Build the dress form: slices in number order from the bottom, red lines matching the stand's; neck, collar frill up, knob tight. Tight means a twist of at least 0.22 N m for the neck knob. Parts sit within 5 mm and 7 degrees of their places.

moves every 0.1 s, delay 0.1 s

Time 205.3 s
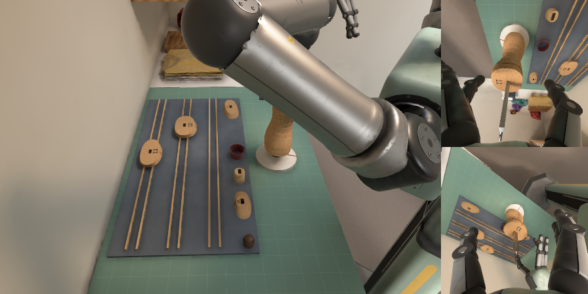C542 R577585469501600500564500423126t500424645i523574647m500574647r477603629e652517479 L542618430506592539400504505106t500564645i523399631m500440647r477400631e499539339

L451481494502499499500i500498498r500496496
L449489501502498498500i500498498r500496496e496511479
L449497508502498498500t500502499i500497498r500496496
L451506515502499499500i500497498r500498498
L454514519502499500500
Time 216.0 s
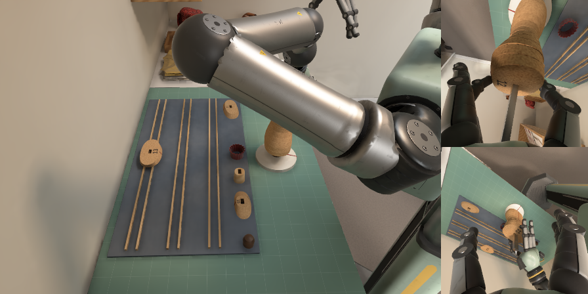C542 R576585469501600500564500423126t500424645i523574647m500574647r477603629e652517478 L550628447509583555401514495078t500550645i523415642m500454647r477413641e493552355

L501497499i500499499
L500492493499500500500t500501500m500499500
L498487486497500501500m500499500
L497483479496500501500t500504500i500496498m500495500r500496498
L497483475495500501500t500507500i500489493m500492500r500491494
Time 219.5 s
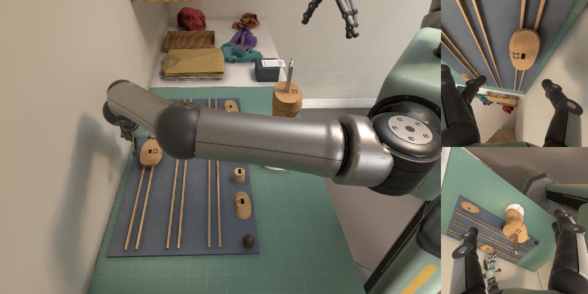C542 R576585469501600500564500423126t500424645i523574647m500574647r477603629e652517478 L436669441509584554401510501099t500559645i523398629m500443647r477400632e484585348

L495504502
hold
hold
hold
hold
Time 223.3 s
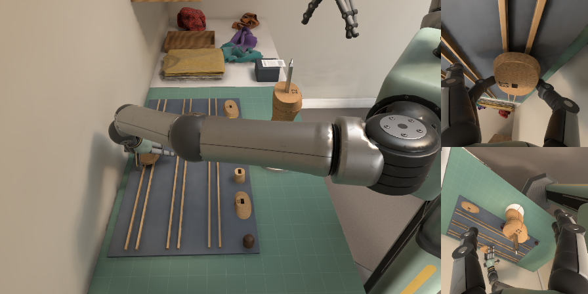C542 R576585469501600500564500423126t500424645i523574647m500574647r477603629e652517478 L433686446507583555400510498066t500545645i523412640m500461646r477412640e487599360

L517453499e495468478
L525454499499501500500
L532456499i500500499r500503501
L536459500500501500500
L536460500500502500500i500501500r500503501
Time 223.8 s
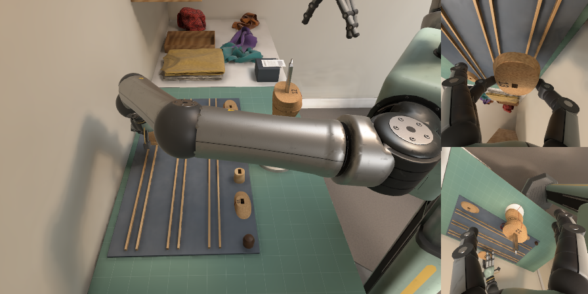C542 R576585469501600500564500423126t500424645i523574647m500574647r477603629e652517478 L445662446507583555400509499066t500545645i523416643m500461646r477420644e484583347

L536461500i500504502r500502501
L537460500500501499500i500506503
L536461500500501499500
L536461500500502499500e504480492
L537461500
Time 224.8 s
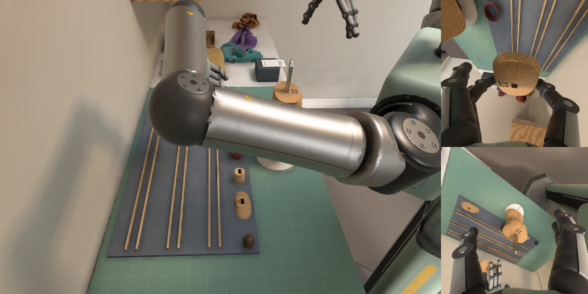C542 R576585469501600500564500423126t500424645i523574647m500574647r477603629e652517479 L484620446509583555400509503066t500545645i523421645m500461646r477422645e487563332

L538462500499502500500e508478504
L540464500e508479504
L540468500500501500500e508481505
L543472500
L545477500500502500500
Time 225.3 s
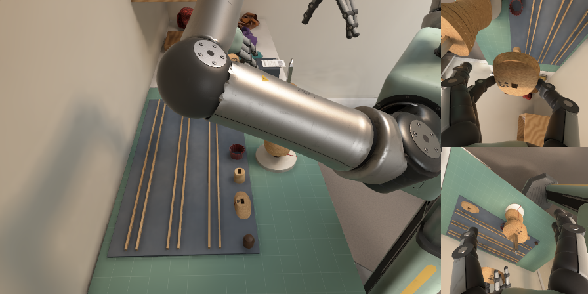C542 R576585469501600500564500423126t500424645i523574647m500574647r477603629e652517479 L503602446510583555401509505066t500545645i523421645m500461646r477422645e491552333

L547482500
L549486501
L549492500500501499500
L549496500e508488515
L547499500500501500500
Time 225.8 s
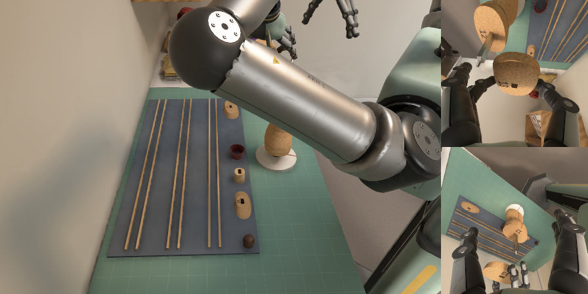C542 R576585469501600500564500423126t500424645i523574647m500574647r477603629e652517479 L529593447511583555401509507066t500545645i523421645m500461646r477422645e495545338

L543501500
L532502499500501500500
L520501499
L509501499
L502500499
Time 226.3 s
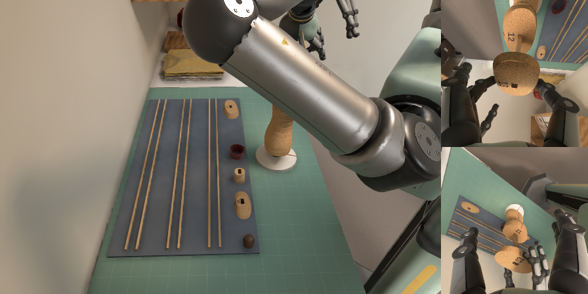C542 R577585469501600500564500423126t500424645i523574647m500574647r477603629e652517478 L549594447512583554401509508066t500545645i523421645m500461646r477422645e499540346

hold
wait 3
L501499498
hold
hold
hold
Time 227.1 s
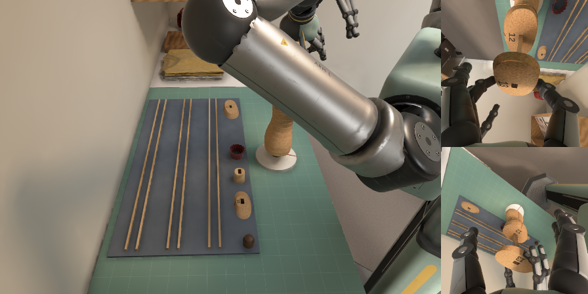C542 R576585469501600500564500423126t500424645i523574647m500574647r477603629e652517478 L549594447512583554401509508066t500545645i523421645m500461646r477422645e499540346

L501502499500501499500
L501506499500502497500
L501510498
L500513498
L501514499
L501514499
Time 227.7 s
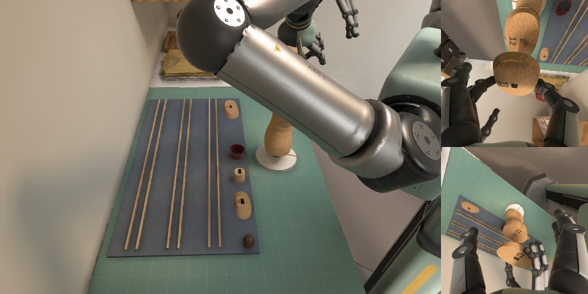C542 R576585469501600500564500423126t500424645i523574647m500574647r477603629e652517478 L549598447515583554401512510066t500545645i523421645m500461646r477422645e497543346

L501516499e497505502
L500518499
L500526499
L501535499
L501534499
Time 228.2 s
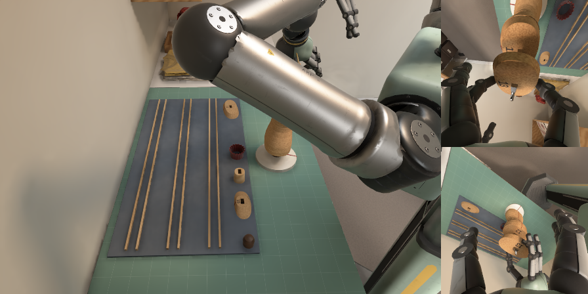C542 R577585469501600500564500423126t500424645i523574647m500574647r477603629e652517479 L549607447515583554401512509066t500545645i523421645m500461646r477422645e494548348

L500527499
L500519498
L501511498
L501505499
hold
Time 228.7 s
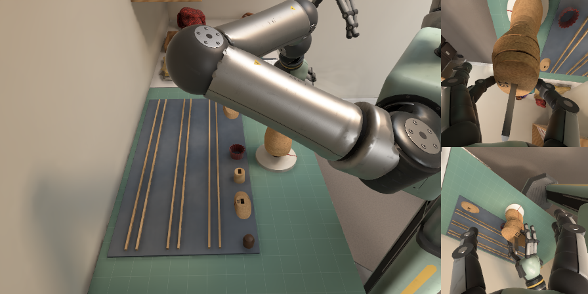C542 R576585469501600500564500423126t500424645i523574647m500574647r477603629e652517479 L549623447515583554401512509066t500545645i523421645m500461646r477422645e491555351

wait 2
Ri500505498
Ri500513493
Ri500523487
hold
Ri500513491
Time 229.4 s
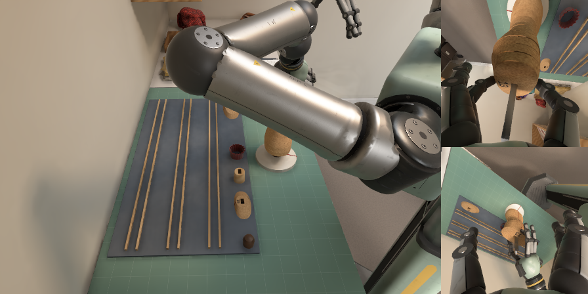C542 R576585469501600500564500423126t500424645i523591638m500574647r477603629e652517479 L549623447515583554401512510066t500545645i523421645m500461646r477422645e491555352

Ri500507494
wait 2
Rt500502500i500505496m500498500 Lt500486499i500501500m500520497
Rt500506500m500494500 L500499499t500495500m500507500
Rt500509500m500492500 L500498499t500501500i500499500m500499500
Rt500510500m500490500 L500497498i500499500
Rt500511500m500490500 L499492493499500500500t500501500e502493493
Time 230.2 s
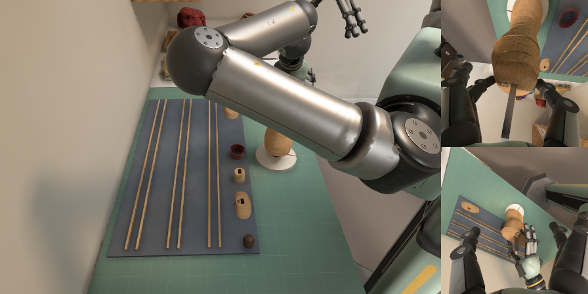C542 R576585469501600500564500423121t500430645i523602630m500568647r477603629e652517479 L549623447515583554401512510068t500546645i523422645m500459647r477422645e491555351

Rt500509500m500489500 L498487486497500501500t500501500m500500499
Rt500507500m500489500 L496483479496500502500t500504501i500499499m500497500r500498499
Rt500506500m500489500 L494483476495501501500t500512500i500488493m500490500r500487493
Rt500506500m500489500 L493485474495500501500t500517500i500485491m500484500r500484491
Rt500507500m500489500 L493489474495500502500t500519500i500484490m500483500r500484490
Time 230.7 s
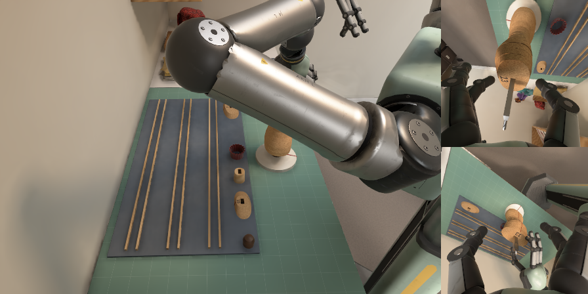C542 R577585469501600500564500423095t500441645i523603629m500554647r477603629e652517479 L547617440514585550401511509073t500548646i523421644m500457646r477421645e492550344

Rt500508500m500496500 L496493482496502502500t500515500i500487491m500484500r500487491
Rt500509500m500496500 L497495490497504502500t500512500i500491493m500487500r500491493
Rt500509500 L496494491496508503500i500494495m500488500r500494495
R501500501t500498500m500497500 L493491489495511504500t500506499m500491500
R501501504500502500500t500503500i500498502m500488499r500498501 L491489488494513505500r500498498e506489494
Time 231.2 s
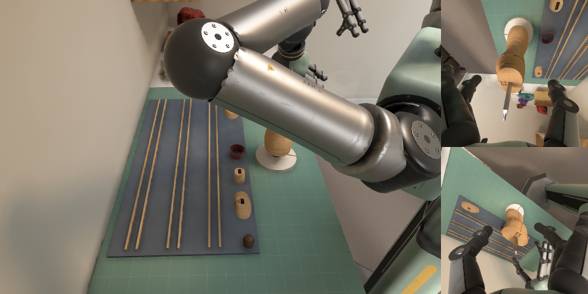C542 R576585469501600500564500423073t500452646i523603629m500543647r477603629e652517479 L544612430513590542401507515123t500572646i523399631m500432647r477399631e493548337

R501503509499505501500t500499499i500500499m500499499r500500499 L490487487494514506500m500498500
R501507519498510502500t500504499m500502500r500501499 L489486490494514507500
R501511528498514503500t500504499i500501499 L488485493494514507500
R500514533498516504500t500501500i500502498m500500501 L487485497495514508500e514480503
R499515534498517504500t500503500i500504496m500501500 L487484498495515508500e519474502
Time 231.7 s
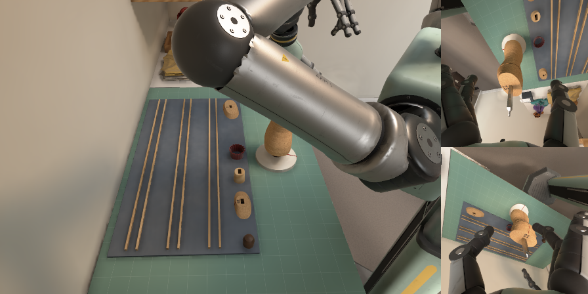C542 R576587475499600498555499416068t500454645i523600632m500540647r477603629e654521484 L538606424512595530407500538126t500576645i523398630m500426647r477398629e497541335

R498516534498518504500 L488483500496515508500e522472503
R497516533498518504500i500503498 L487483501497514509500e523473504
R496518532499517504500 L487484503497514509500e521478507
R494519532499517505500i500503497 L487484505497515509500e518482510
R492520530499517505500i500501499 L488485506498514509500e520482508
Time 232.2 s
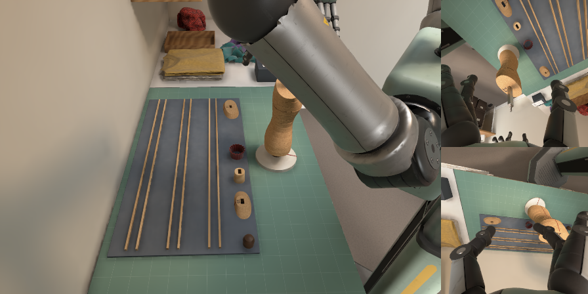C542 R575596495490599495525498403067t500456645i523601631m500541647r477603629e657531493 L530598424504598520422490562126t500576645i523398630m500426647r477398629e509527336

R491521529500518505500 L488485507499514509500e523480506
R490522526501518505500 L488485507500514509500e521483506
R488522524501517505500 L489486507500514509500
R486524522501517505500e494520514 L489487507500514508500
R484526520501517505500e492521515 L489488508501512507500
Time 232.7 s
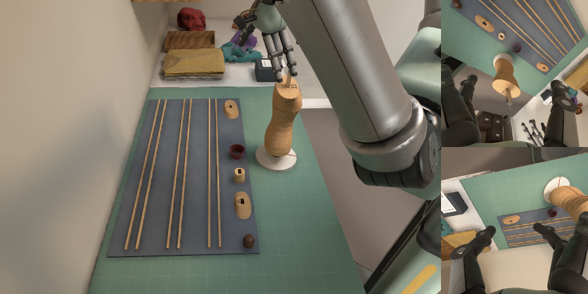C542 R569610513479598500488497401067t500457645i523602629m500541647r477603629e658541501 L522589429492598518448480583126t500576645i523398630m500426647r477398629e519518340

R482527518501518505500 L491490507501508505500
R480527515501518505500 L493491506501504503500
R479527511502517505500e485516510 L496494502
R478527508503517505500e481519511
R477527506503517504500e479519511 L500499498
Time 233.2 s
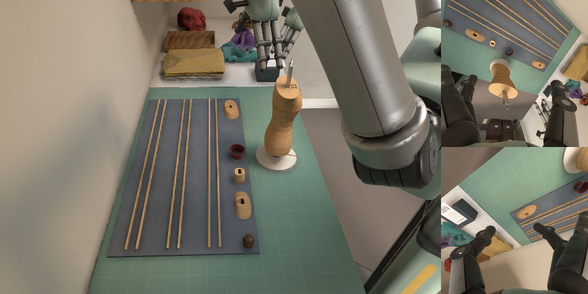C542 R559625524472596509456496410067t500457645i523602629m500541647r477603629e653550507 L518584433487597520461476589126t500576645i523398630m500426647r477398629e523516342

R475528503503517504500e475517509
R474529500503517504500e472511505
R475528498503517504500e469507502
R474527495504518504500e464506500
R473526493504518504500e460507498
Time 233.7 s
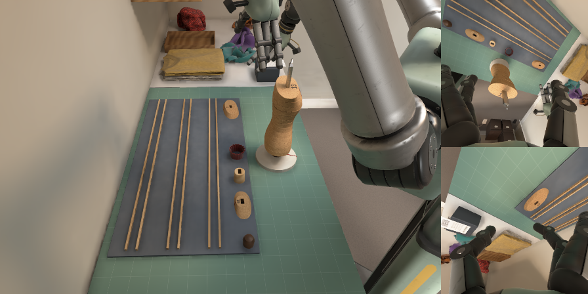C542 R547640527471593522432496427067t500457645i523602629m500541647r477603629e638558511 L518584433487597520461476589126t500576645i523398630m500426647r477398629e523516342

R473527492504517504500e455508495
R474526491504517503500
R473526489504518503500
R473525488505518502500
R473525486505518502500
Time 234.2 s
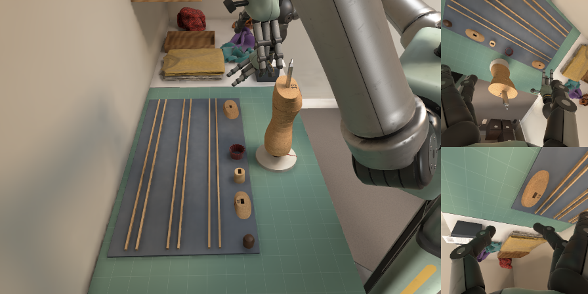C542 R530656524476589539410495456067t500457645i523602629m500541647r477603629e614562508 L518584433487597520461476589126t500576645i523398630m500426647r477398629e523516342

R473524486505517502500
R475523486505516502500
R477520486504514501500
R482515488503509501500
R488510492502504501500
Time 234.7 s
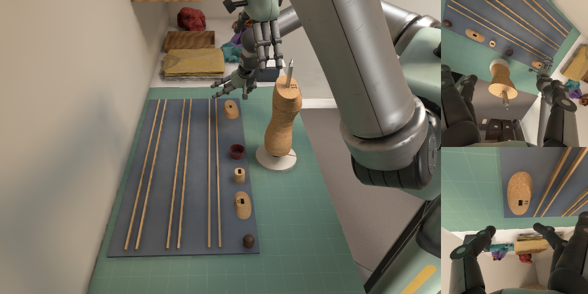C542 R516670517488585552401495486067t500457645i523602629m500541647r477603629e587573496 L517584433487597521461476589126t500576645i523398630m500426647r477398629e523516342

R496505496
R500500499500500500500e495499495
Re497499497
hold
hold
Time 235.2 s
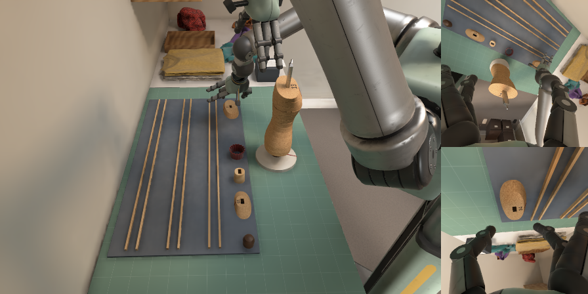C542 R512673515490584554401494490067t500457645i523602629m500541647r477603629e581576492 L518584433487597521461476589126t500576645i523398630m500426647r477398629e523516342

R501499499
hold
R501502501
R500506503
R500514506
R499524509
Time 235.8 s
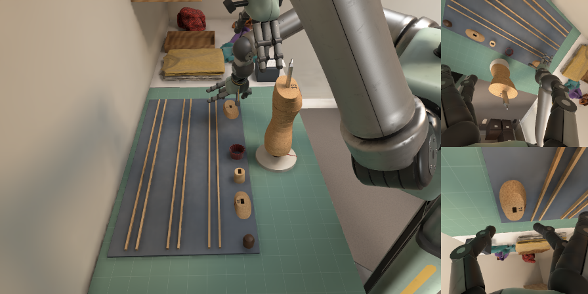C542 R512674516490584554401494490067t500457645i523602629m500541647r477603629e581577492 L517584433487597521461476589126t500576645i523398630m500426647r477398629e523516342

R499528511
R499527511
R499522508
R500515505e500517500
R501508502e501513503
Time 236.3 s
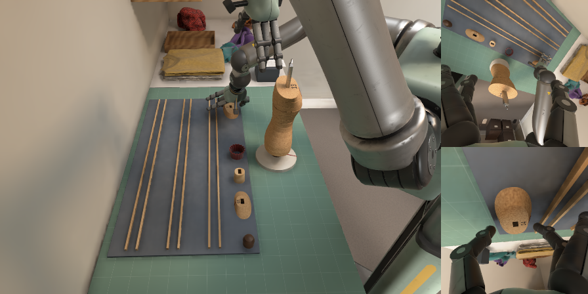C542 R511688521490584553401495490067t500457645i523602629m500541647r477603629e580587491 L517584433487597521461476589126t500576645i523398630m500426647r477398629e523516342

R502503501
hold
hold
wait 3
R500499498
hold
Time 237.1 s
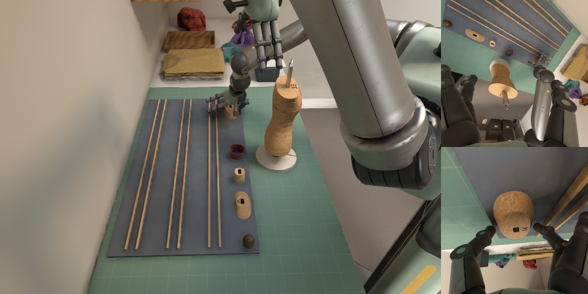C542 R511690522490584554401494490067t500457645i523602629m500541647r477603629e580590492 L517584433487597521461476589126t500576645i523398630m500426647r477398629e523516342

hold
hold
Rt500503500m500497500
R501500500t500507500m500493500
Rt500510500m500490500
Rt500502500m500498500
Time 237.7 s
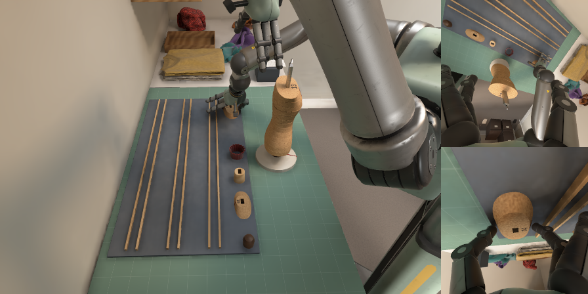C542 R511691522490584554401494490062t500459645i523602629m500539647r477603629e580590492 L517584433487597521461476589126t500576645i523398630m500426647r477398629e523516342

Rt500507499i500498502m500490498r500497503
Rt500512498i500494505m500481496r500494505
Rt500517496m500475493r500494505
Ri500494505r500494505
Rt500518496i500494505m500475493r500494505
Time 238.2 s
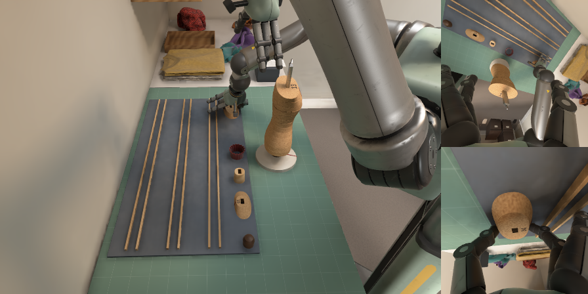C542 R511691522490584554401494490050t500464645i523597634m500532646r477598633e580590492 L517584433487597521461476589126t500576645i523398630m500426647r477398629e523516342

R501498499i500494505r500494505
R501494499i500494505r500493505
R501488500i500494504
R501479500
R501473499
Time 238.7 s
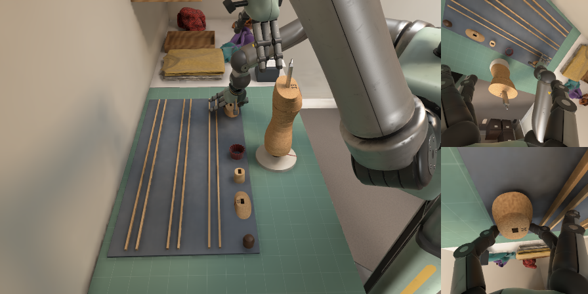C542 R511687522490584554401494490050t500465645i523588640m500532646r477589640e581588492 L517584433487597521461476589126t500576645i523398630m500426647r477398629e523516342

R501477499r500498501
R501484499
R501492500r500498501
Rr500497502
hold
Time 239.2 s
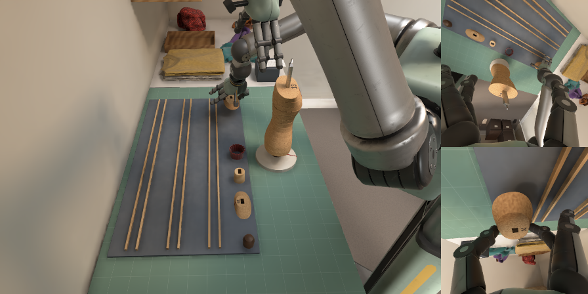C542 R511679522490584554401494490050t500465645i523585643m500532646r477587641e582583494 L517584433487597521461476589126t500576645i523398630m500426647r477398629e523516342

R501499499
R501497499
R501492498500499500500r500501499
R500486496500497500500
R496484490500491500500e504485501
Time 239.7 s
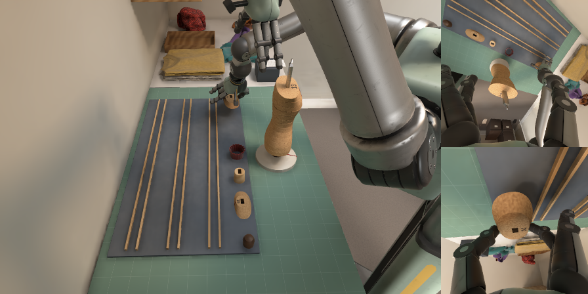C542 R511677522489584553401494489050t500465645i523585643m500532646r477584643e583582494 L517584433487597521461476589126t500576645i523398630m500426647r477398629e523516342

R493484483500485500500r500498501e505483502
R490487477500483500500e506489503
R488490474500482500500e504493502
R488491473500481500500r500498501e505492502
R489489473500482501500e505491502
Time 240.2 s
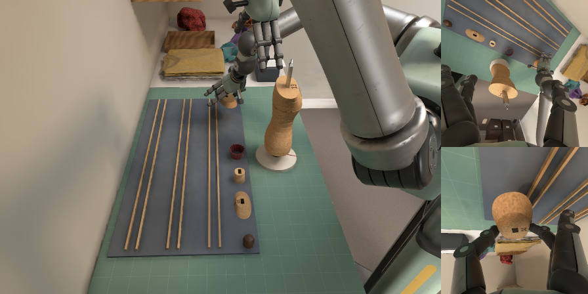C542 R505670511474584548408495460050t500465645i523585643m500532646r477583643e586575495 L517584433487597521461476589126t500576645i523398630m500426647r477398629e523516342

R491487473500481501500e506491503
R493484474500481500500r500498501e507489503
R494482475499481500500e508487503
R495480476499482500500
R497478477500481500500
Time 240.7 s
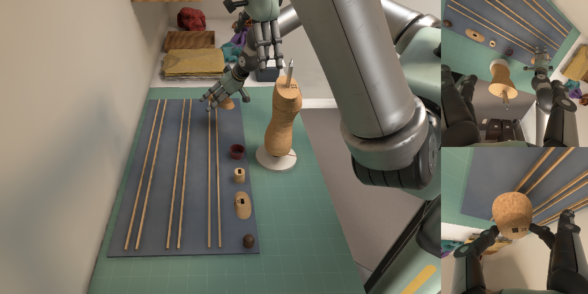C542 R500662496459584536428494431050t500465645i523585643m500532646r477581644e590568497 L517584433487597521461476589126t500576645i523398630m500426647r477398629e523516342

R499476479500481500500
R500474481499481500500
R502474483499482500500
R503471484500481501500
R504472485500481501500e518486505
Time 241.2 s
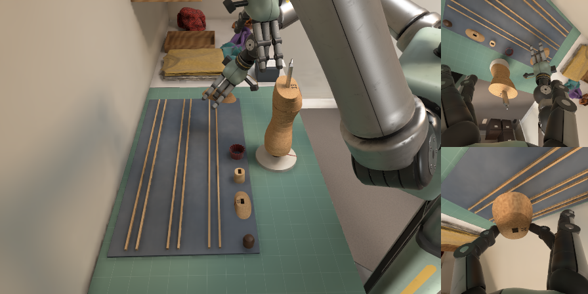C542 R499649485449584519457495410050t500465645i523585643m500532646r477581644e598561500 L517584433487597521461476589126t500576645i523398630m500426647r477398629e523516342

R505471487500482500500
R506470488500482500500
R506470488499481500500
R506470490499481500500
R508470491500481500500
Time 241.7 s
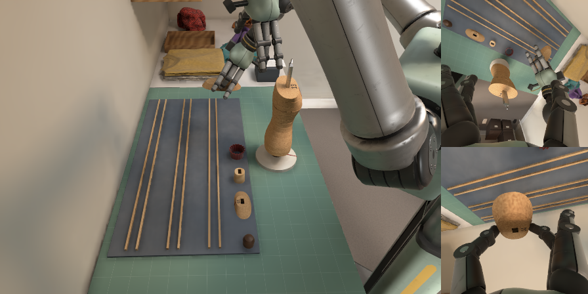C542 R501633478445584500491494401050t500465645i523585643m500532646r477581644e608554503 L517584433487597521461476589126t500576645i523398630m500426647r477398629e523516342

R508470491500482500500e514489500
R508469492500481500500e513488499
R509470493500481500500e511490499
R509469494499482500500e509491498
R509470494499482500500
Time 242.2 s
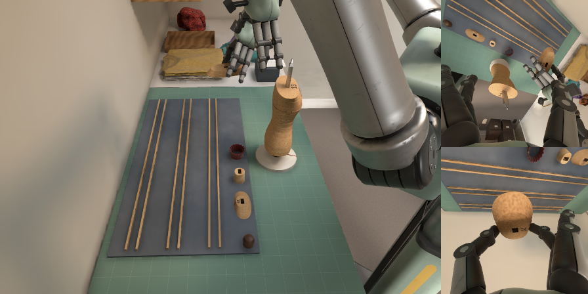C542 R506617474448584481526495404050t500465645i523585643m500532646r477581644e617548503 L517584433487597521461476589126t500576645i523398630m500426647r477398629e523516342

R510470494500481500500
R511470493500481500500
R513471492500481500500
R514472492500482500500
R515474491500482500500
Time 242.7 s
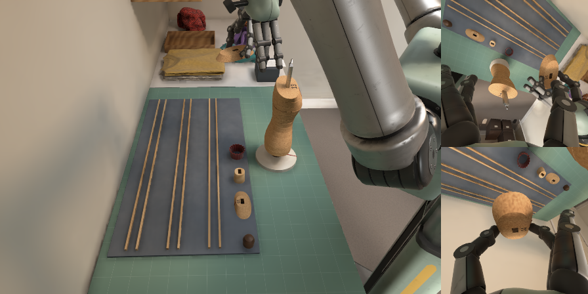C542 R512601470458584464559495419050t500465645i523585643m500532646r477581644e621542501 L517584433487597521461476589126t500576645i523398630m500426647r477398629e523516342

R518475489500481500500
R520479488500482500500
R522480487500481500500
R523484487500481499500e503486489
R524487486500482499500e504486489
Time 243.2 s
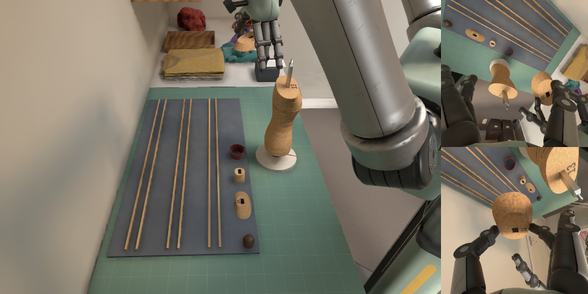C542 R522589464473584452583495445050t500465645i523585643m500532646r477581644e623536496 L518584433487597521461476589126t500576645i523398630m500426647r477398629e523516342

R526489484500481500500
R526492484499481500500
R527496484499481500500
R527498484500482500500
R528500483500484500500
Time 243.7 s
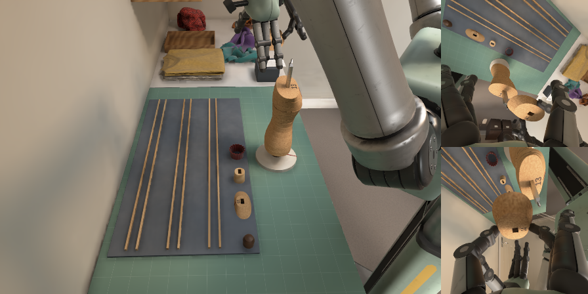C542 R537585456491583446597495477050t500465645i523585643m500532646r477581644e627530492 L517584433487597521461476589126t500576645i523398630m500426647r477398629e523516342

R528501483500486500500
R523502486500492499500
R517502489
R509500494500500500500
hold
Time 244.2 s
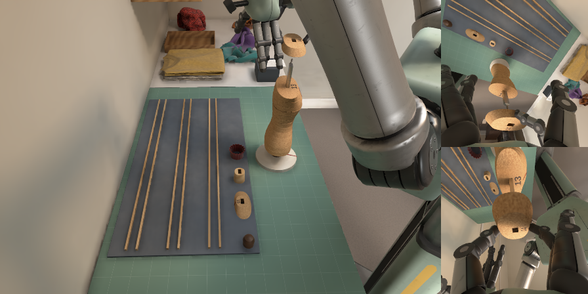C542 R549586449501584445600495493050t500465645i523585643m500532646r477581644e632528492 L518584433487597521461476589126t500576645i523398630m500426647r477398629e523516342

hold
hold
hold
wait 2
R501500498
hold
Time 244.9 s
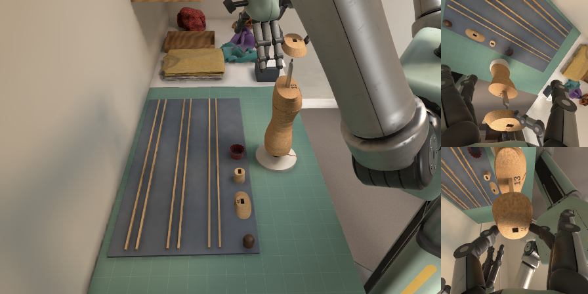C542 R549586449500584445600495493050t500465645i523585643m500532646r477581644e633529492 L517584433487597521461476589126t500576645i523398630m500426647r477398629e523516342

hold
R501499499
hold
R501503499
R501509500
R501514500
R501517500
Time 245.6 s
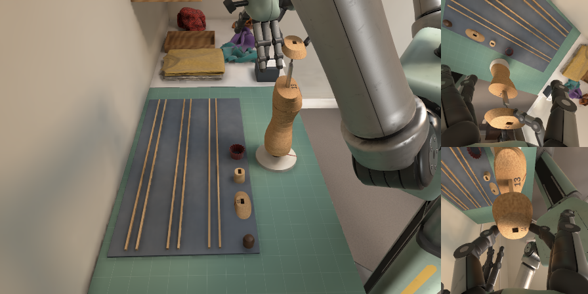C542 R549588449500584445600495493050t500465645i523585643m500532646r477581644e633529493 L518584433487597521461476589126t500576645i523398630m500426647r477398629e523516342

R502518500
R502517499
R501515499
R500515499
R501518499e496504503
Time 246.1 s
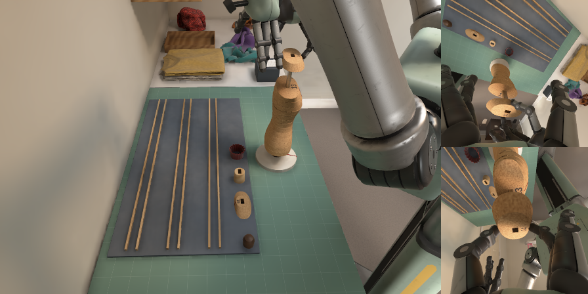C542 R549598449500584445600495493050t500465645i523585643m500532646r477581644e632533496 L518584433487597521461476589126t500576645i523398630m500426647r477398629e523516342

R501523499
R501527499
R501530499
R501526499
R501517499
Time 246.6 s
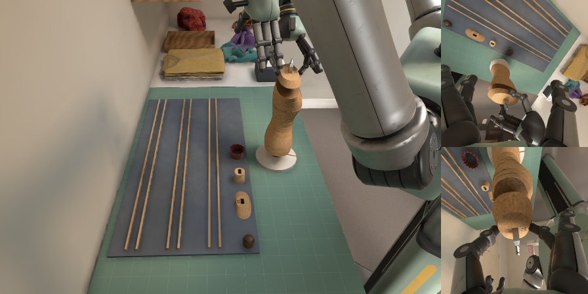C542 R549611449501583445600495493050t500465645i523585643m500532646r477581644e630538500 L517584433487597521461476589126t500576645i523398630m500426647r477398629e523516342

R501509498
hold
hold
hold
R500498499t500509499i500502499m500487498 Lt500496500m500504500
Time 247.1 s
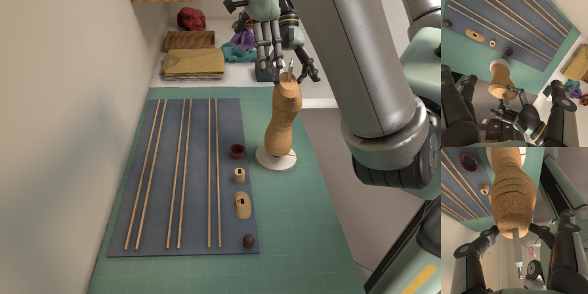C542 R549617449500584445600495493049t500465645i523585643m500532646r477581644e629540501 L518584433487597521461476589126t500576645i523398630m500426647r477398629e523516342

Rt500500499i500501500m500499500 Lt500493500m500507500
R501498499t500499500m500501500 Lt500490500m500509500
R501497500t500499500 Lt500489500m500510500
R501493505t500499500i500499500 Lt500490500m500510500
R500490512t500499500i500500501m500501500r500501499 Lt500492500m500511500
